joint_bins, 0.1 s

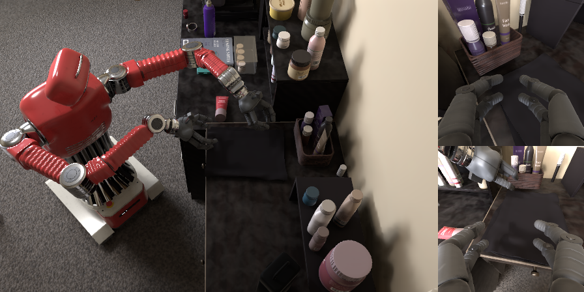R joints 120 -6 -81 82 -122 51 -44, 606 317 89, 50 71 -50, 82 -57 1, 85, tips 18 -52 147, 18 48 147, -18 49 147, -18 -50 147. L joints 115 71 -72 92 -114 65 -60, 737 511 90, 79 11 -60, 14 -99 -1, 27, tips 19 22 147, 18 -22 146, -18 -22 147, -18 22 147. Torso joints 132. Camera 1248 -284 1300, -39 40 -83, 72 70 0

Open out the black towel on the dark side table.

128 129 128 129 128 128 128 159 128 127 128 128 127 128 128 128 128 128 128 128 128 128 128 128 128 128 128 95 128 130 128 128 125 128 128 126 128 128 130 128 128
